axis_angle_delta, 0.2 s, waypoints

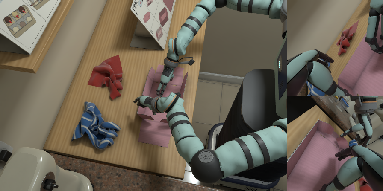R 508 -8 56, 7 4 -100, 34 94 6, 81, tips 12 -11 103, 18 89 104, 4 89 106. L 576 124 80, 23 -2 -97, -93 30 -22, 61, tips 13 10 103, 12 -89 103, 6 -37 63. Base. Camera 384 588 1038, 19 -47 -86, -97 -22 -9

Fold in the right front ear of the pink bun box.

right position: -0.3 -0.4 0.9; rotation: 0.17 -0.14 -0.97 9.2; thumb: 0.0 0.0 0.0; index: 0.0 0.0 0.0; middle: 0.0 0.0 0.0
left position: -1.2 -1.0 -0.4; rotation: 0.13 0.28 -0.95 9.5; gripper: 6.1; thumb: 0.0 0.0 0.0; middle: 0.0 0.0 0.0
base: 0.0 0.0 0.0
